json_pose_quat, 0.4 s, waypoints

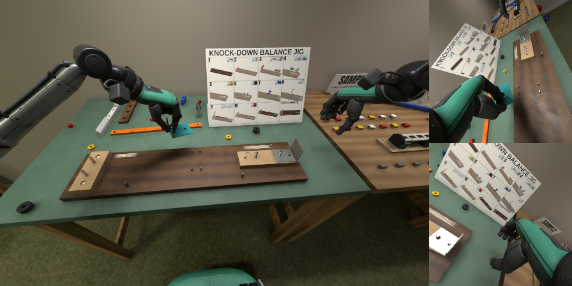R 472 -390 154, 0 0 -100, 100 -1 0, 52, tips 15 13 124, 21 80 125, 4 80 125, -12 81 122, -28 83 110. L 504 90 138, 0 0 -100, -47 88 0, 0, tips 15 -40 124, 24 -51 126, 7 -53 125, -10 -42 56, -22 -42 51. Base. Head -5 38. Camera 146 -8 434, 69 -7 -72, -9 -100 1
{"right": {"position": [0.472, -0.390, 0.154], "rotation": [0.001, 0.711, 0.703, 0.002], "gripper": 0.052, "thumb": [0.015, 0.013, 0.124], "index": [0.021, 0.080, 0.125], "middle": [0.004, 0.080, 0.125], "ring": [-0.012, 0.081, 0.122], "little": [-0.028, 0.083, 0.110]}, "left": {"position": [0.504, 0.090, 0.138], "rotation": [0.001, 0.240, -0.971, -0.002], "gripper": 0.000, "thumb": [0.015, -0.040, 0.124], "index": [0.024, -0.051, 0.126], "middle": [0.007, -0.053, 0.125], "ring": [-0.010, -0.042, 0.056], "little": [-0.022, -0.042, 0.051]}, "base": [0.000, 0.000, 0.000], "head": [-0.088, 0.662]}

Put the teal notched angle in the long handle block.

{"right": {"position": [0.473, -0.390, 0.153], "rotation": [0.001, 0.705, 0.709, 0.001]}, "left": {"position": [0.477, 0.012, 0.138], "rotation": [0.003, 0.149, -0.989, 0.001], "thumb": [0.018, -0.062, 0.114], "index": [0.020, -0.039, 0.121], "middle": [0.005, -0.042, 0.119], "ring": [-0.011, -0.042, 0.056], "little": [-0.021, -0.041, 0.052]}}
